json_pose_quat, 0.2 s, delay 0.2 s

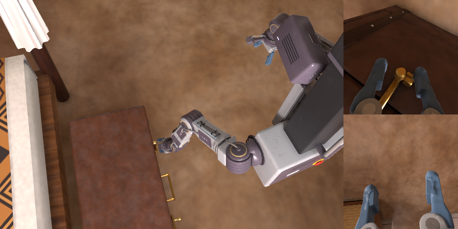R 357 -36 944, 8 8 -99, 100 3 8, 72. L 382 390 332, 45 28 -85, -89 15 -42, 41. Base. Camera -267 635 2131, 40 -18 -90, -40 -92 1
{"right": {"position": [0.357, -0.036, 0.944], "rotation": [0.002, -0.694, -0.718, -0.058], "gripper": 0.072}, "left": {"position": [0.382, 0.390, 0.332], "rotation": [0.272, -0.649, 0.709, -0.049], "gripper": 0.041}, "base": [0.000, 0.000, 0.000]}

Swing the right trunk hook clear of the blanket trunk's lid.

{"left": {"position": [0.391, 0.391, 0.325], "rotation": [0.278, -0.649, 0.707, -0.055], "gripper": 0.012}}
